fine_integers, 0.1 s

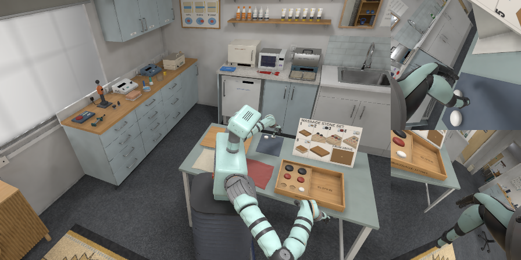R 453 -214 188, 0 0 -100, 94 35 0, 81, tips 13 -10 103, 18 89 104, 3 90 105. L 438 688 90, 0 -1 -100, -78 -63 0, 48, tips 13 -9 105, 18 -69 105, 4 -69 105. Base. Camera -28 -966 1296, -11 81 -57, 99 9 -6
45341,-21393,18833,17958,25753,4,8060,1266,-1043,10328,1782,8902,10426,342,8964,10527,43823,68820,8961,28316,-13502,49,4781,1268,-889,10460,1815,-6928,10544,377,-6933,10520,0,0,0

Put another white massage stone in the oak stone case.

45328,-21387,18833,17959,25755,2,8060,1258,-1031,10331,1785,8896,10429,337,8960,10529,43351,72919,8784,29377,-11127,-83,4785,1254,-900,10460,1812,-6974,10539,379,-6950,10524,14,2,2
